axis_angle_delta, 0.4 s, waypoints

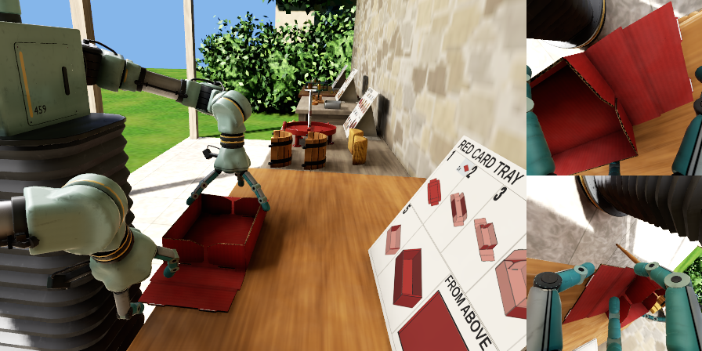R 397 -235 813, -5 59 -80, -5 80 59, 65, tips 0 -40 147, 35 21 147, -35 20 147. L 471 130 817, 0 -2 -100, 0 100 -2, 142, tips 0 109 127, 96 -55 128, -94 -53 130. Base. Camera 666 -746 1187, -13 94 -31, 99 14 1

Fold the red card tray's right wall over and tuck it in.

right position: 0.0 2.2 -1.7; rotation: -0.94 -0.29 -0.18 0.2; gripper: 6.5; thumb: 0.0 0.0 0.0; index: 0.0 0.0 0.0; middle: 0.0 0.0 0.0
left position: -0.1 0.0 -0.2; rotation: 0.79 0.46 0.40 0.5; thumb: 0.0 0.0 0.0; index: -0.4 -0.1 0.2; middle: 0.2 -0.1 0.2
base: 0.0 0.0 0.0
